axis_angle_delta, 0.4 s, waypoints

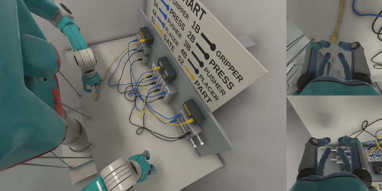R 303 -330 160, 44 0 -90, 63 71 31, 30, tips 0 -22 123, 22 0 123, 0 22 123, -22 0 123. L 211 110 87, -6 -4 -100, 95 30 -7, 32, tips 0 23 123, 22 0 123, 0 -23 123, -23 0 123. Base. Camera 237 -331 764, 26 40 -88, 91 -40 9

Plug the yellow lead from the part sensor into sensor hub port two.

right position: 0.0 0.0 0.0; gripper: 3.1; index: 0.0 0.0 0.1; middle: 0.0 0.0 0.0; ring: 0.0 0.0 0.0
left position: -0.4 -0.1 -1.6; rotation: 0.04 -0.11 -0.99 14.2; gripper: 3.2; thumb: 0.0 0.0 0.0; index: 0.0 0.0 0.0; middle: 0.0 0.0 0.0; ring: 0.0 0.0 0.0
base: 0.0 0.0 0.0
